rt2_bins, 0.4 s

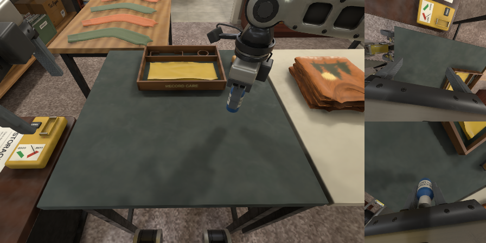R 432 -133 85, 0 0 -100, 90 -43 0, 33. L 327 234 193, 14 -1 -99, 99 0 14, 110. Base. Head 0 52. Camera 116 0 391, 62 0 -78, 0 -100 0

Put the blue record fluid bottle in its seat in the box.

0 148 128 135 128 129 81 255 128 128 128 128 128 128 1 128 128 128 128 128
